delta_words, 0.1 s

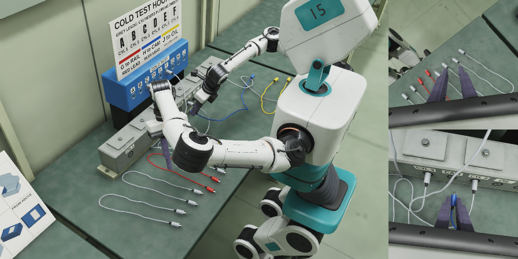R 16 1015 1215, -33 91 23, 56 0 83, 14. L -52 903 806, 16 93 -34, -90 0 -43, 27. Base. Camera 1103, 1 68 73, 100 -1 0

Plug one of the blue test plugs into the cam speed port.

R left 18 down 7 away 4 tipleft 1 close 13 L right 0 B500500500
